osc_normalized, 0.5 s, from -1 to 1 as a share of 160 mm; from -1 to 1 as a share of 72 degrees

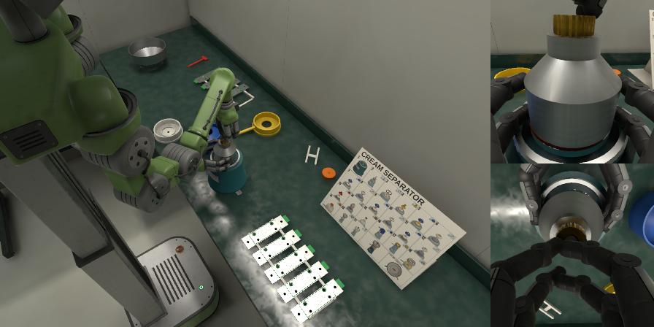R 470 40 1046, 1 0 -100, 1 100 0, 0, tips 18 -15 147, 18 -5 138, -18 -11 136, -18 -15 151. L 439 41 958, 99 -13 -10, -13 -99 0, 83, tips 17 50 146, 18 -49 146, -18 -49 146, -18 50 146. Base. Camera 58 -735 1919, 34 54 -77, 83 -55 -2

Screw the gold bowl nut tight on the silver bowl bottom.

[0.000, 0.000, 0.000, 0.000, 0.000, 0.000, 1.00, 0.000, 0.000, 0.000, 0.000, 0.000, 0.000, 0.000, 0.000, 0.000, 0.000, 0.000, 0.000, 0.000, 0.000, 0.000, 0.000, 0.000, 0.000, 0.58, 0.000, 0.000, 0.000, 0.000, 0.000, 0.000, 0.000, 0.000, 0.000, 0.000, 0.000, 0.000, 0.000, 0.000, 0.000]
